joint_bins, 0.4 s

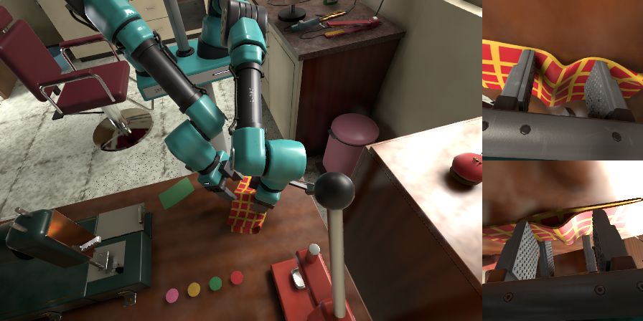R joints -14 61 83 1 18 -44, 746 -11 32, 28 40 -87, -81 59 1, 56. L joints -11 79 40 -5 72 -111, 803 54 18, -16 -22 -96, 81 -58 0, 52. Camera 1113 -47 599, -62 12 -78, 32 94 -11

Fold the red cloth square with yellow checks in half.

127 132 123 127 129 129 152 128 128 128 128 128 128 141
